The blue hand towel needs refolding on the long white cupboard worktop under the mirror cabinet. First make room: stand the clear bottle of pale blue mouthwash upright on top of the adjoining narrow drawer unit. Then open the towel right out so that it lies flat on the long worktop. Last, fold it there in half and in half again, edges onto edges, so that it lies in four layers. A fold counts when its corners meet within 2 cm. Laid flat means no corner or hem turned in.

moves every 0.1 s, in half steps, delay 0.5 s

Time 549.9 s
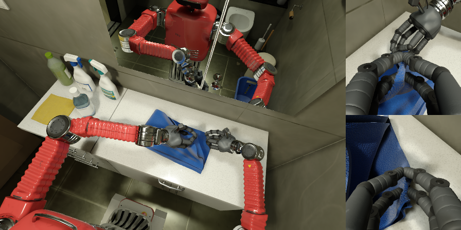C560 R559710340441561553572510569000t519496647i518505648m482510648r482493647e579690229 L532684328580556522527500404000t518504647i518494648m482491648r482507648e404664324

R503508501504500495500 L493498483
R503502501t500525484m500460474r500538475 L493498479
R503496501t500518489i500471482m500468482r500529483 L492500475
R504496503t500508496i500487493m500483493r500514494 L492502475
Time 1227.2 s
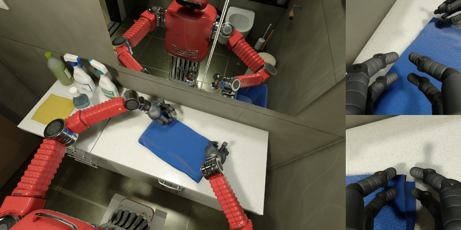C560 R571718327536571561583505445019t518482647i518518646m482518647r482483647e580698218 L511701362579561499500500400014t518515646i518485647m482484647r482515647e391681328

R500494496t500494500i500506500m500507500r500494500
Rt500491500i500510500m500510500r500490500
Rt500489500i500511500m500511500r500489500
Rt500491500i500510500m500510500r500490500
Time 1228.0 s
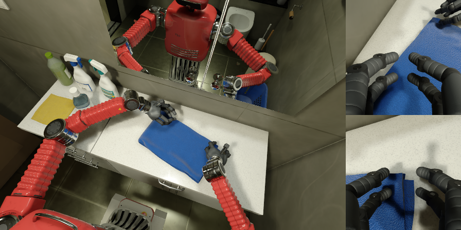C560 R571718326534571562583509445042t518471647i518529647m482529647r482471647e581697215 L511701362579561499500500400014t518515646i518485647m482484647r482515647e391681328

R505496502510500515500t500499500
R508494503516500523500t500497500i500503500m500503500r500497500 L501496497
R510496506519500528500t500498500i500501500m500501500r500499500
R511498508520500530500t500496500i500504500m500504500r500496500
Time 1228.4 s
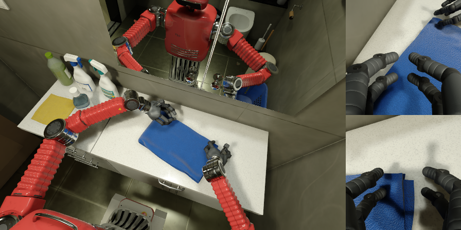C560 R571718326534571562583509445057t518463647i518536647m482537647r482464647e581697215 L511701362579561499500500400014t518515646i518485647m482484647r482515647e391681328

R509498509519500528500t500499500i500502500m500502500r500498500
R505500506516500521500t500497500i500503500m500503500r500497500
R502504504508500512500i500502500
R496506502
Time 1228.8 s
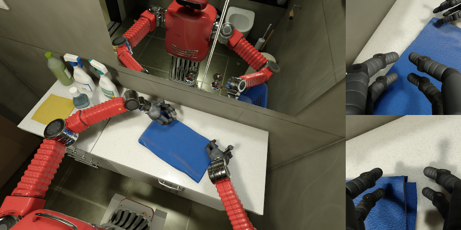C560 R573718327525569568581524446061t518461647i518539647m482539647r482461647e582697212 L511701362579561499500500400014t518515646i518485647m482484647r482515647e391681328

R494506501
R492502502
R492498502
R491496505
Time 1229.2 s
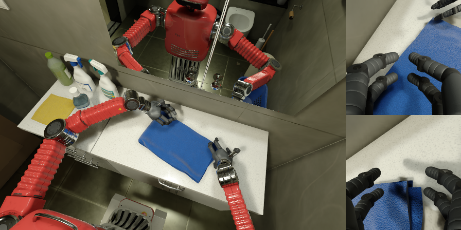C560 R574718329513563576575544450067t518459647i518541647m482541647r482459647e582697206 L511701362579561499500500400014t518515646i518485647m482484647r482515647e391681328

R491496505
R493498504
R492498502
hold
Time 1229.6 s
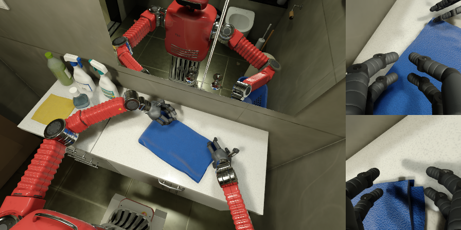C560 R573719330513563577574545451069t518457647i518542647m482542647r482458647e582698206 L511701362579561499500500400014t518515646i518485647m482484647r482515647e391681328

R496496500
Rm500501500
hold
hold
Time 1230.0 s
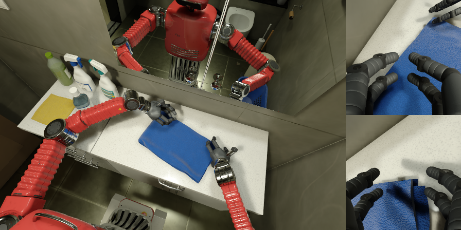C560 R571720331513563577574545451069t518457647i518542647m482542647r482458647e582698207 L511701362579561499500500400014t518515646i518485647m482484647r482515647e391681328

hold
R497498499
R496498500
R495498503
R495496503
R495496503
hold
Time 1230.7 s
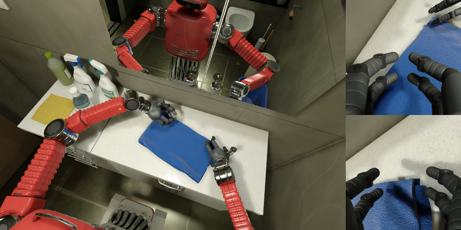C560 R571719331513563577574545451069t518457647i518542647m482542647r482458647e582699208 L511701362579561499500500400014t518515646i518485647m482484647r482515647e391681328

hold
hold
R501498497501500502500t500502500i500497500m500497500r500502500
R503498496500498504500t500507499i500491499m500491499r500509499
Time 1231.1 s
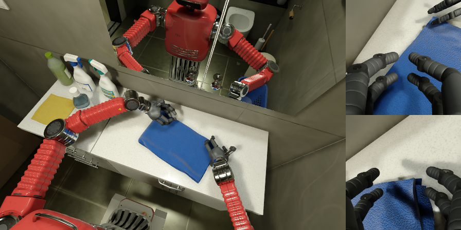C560 R570719332513563576574545451069t518457647i518542647m482542647r482458647e581699209 L511701362579561499500500400014t518515646i518485647m482484647r482515647e391681328

R504498495500498504500t500503500i500497500m500497500r500503500
R504498495498498505500t500506500i500492500m500492500r500508499
R504498495499498507500t500512498i500484497m500484497r500516497
R505498497499498507500t500501500i500499500m500499500r500501500
R504500495499498507500t500501500i500499500m500499500r500501500
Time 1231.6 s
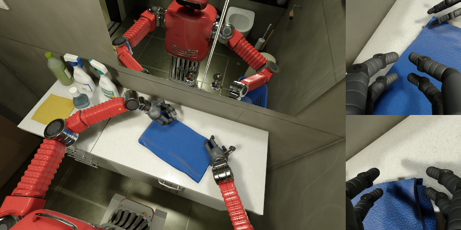C560 R570719332512563577574545451068t518458647i518542647m482542647r482458647e581699209 L511701362579561499500500400014t518515646i518485647m482484647r482515647e391681328

R504498495498496505500t500498501i500505501m500504501r500495501
R506498495500496504500i500501501
R505498497501498506500i500499501m500499501r500501501
R504500495499498507500i500500501r500501500
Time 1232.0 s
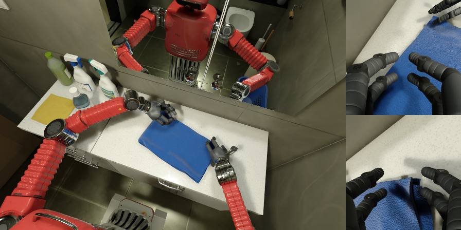C560 R570720332509564576573548451055t518464646i518535646m482535647r482465646e582699208 L511701362579561499500500400014t518515646i518485647m482484647r482515647e391681328

R504498495499498507500t500505500i500492499m500492499r500508499
R507498496498498505500t500501500i500498500m500499500r500501500
R505498497498498505500t500503500i500496500m500497500r500503500
R504498495499496507500t500502500i500499500
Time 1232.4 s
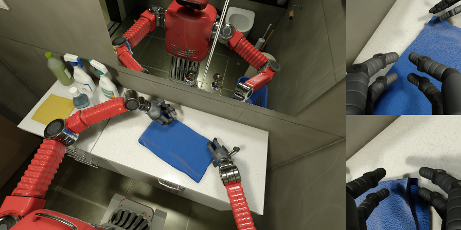C560 R571720331504565576572551453048t518467646i518531646m482532646r482469646e582698207 L511701362579561499500500400014t518515646i518485647m482484647r482515647e391681328

R504500495501498506500t500507499i500490498m500489498r500510498
R506500495504498507500t500501500i500499500m500499500r500501500
R506498495505500509500t500502500i500497500m500497500r500502500
R506498495505500509500t500503501i500498501m500498501r500502501
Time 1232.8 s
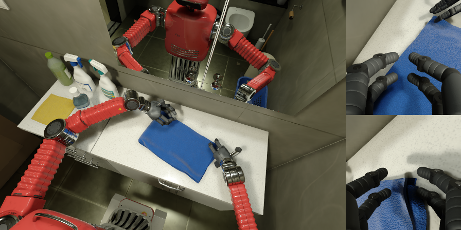C560 R573721331500566576570554453041t518470646i518527646m482528646r482473646e582698206 L511701362579561499500500400014t518515646i518485647m482484647r482515647e391681328

R504500495505500509500i500496501m500496501
R504500495506500508500t500504500i500496500m500495500r500504500
R506500495505500506500t500505500i500496500m500495500r500504500
R503500494501500502500t500505500r500504501
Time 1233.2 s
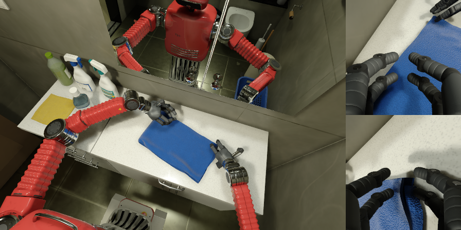C560 R574721330495565576568558455032t518474646i518522646m482523646r482477645e582697205 L511701362579561499500500400014t518515646i518485647m482484647r482515647e391681328

R501498497498500496500t500505498i500492497m500492497r500507498
R497498499497500495500t500512495i500481492m500481492r500518493
R497498499496500493500t500502500i500498500m500499500r500502500
R499498498494500492500t500500501i500500501m500500501r500502500
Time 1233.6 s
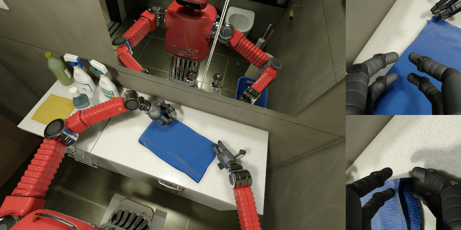C560 R575721330491562578564564457027t518477647i518520647m482521647r482479646e582697202 L511701362579561499500500400014t518515646i518485647m482484647r482515647e391681328

R499498498494500492500t500504499i500496499m500492497r500510497
R497500499493500490500t500499501i500505502m500503501r500498501
R496498500491500487500t500502500i500497500m500497499r500503499
R496496502490500485500t500496502i500507503m500506502r500495502
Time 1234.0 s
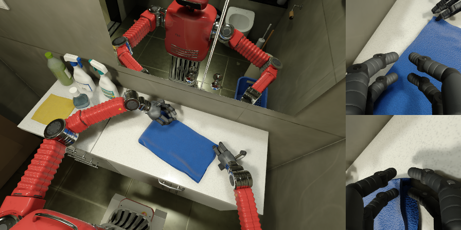C560 R575722329492562578565563457010t518485645i518511644m482511644r482487644e582697202 L511701362579561499500500400014t518515646i518485647m482484647r482515647e391681328

R496498502491500482500r500495502
R496498500491500482500m500505502
R494498501489500483500m500502501r500496501
R495498503490500485500m500502501
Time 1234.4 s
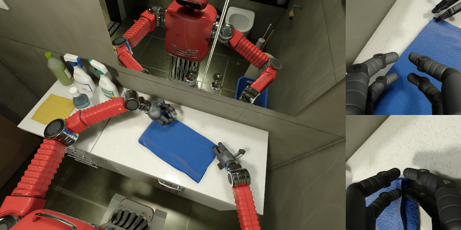C560 R575723329495566575568557454003t518489644i518508643m482510644r482489645e582697204 L511701362579561499500500400014t518515646i518485647m482484647r482515647e391681328

R496498502491500487500
R497498499494500492500
R497498499497500495500m500502501r500500501
R499498498499500498500r500501500
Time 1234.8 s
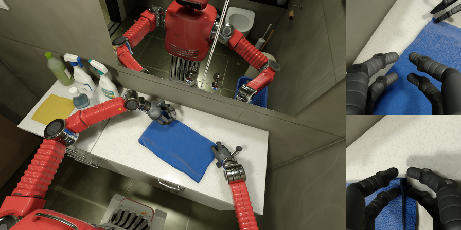C560 R575723329504571570575545451012t518485646i518514646m482514646r482485647e582698208 L511701362579561499500500400014t518515646i518485647m482484647r482515647e391681328

R499498498
Rm500502501r500501500
Rr500501500
Rr500502500
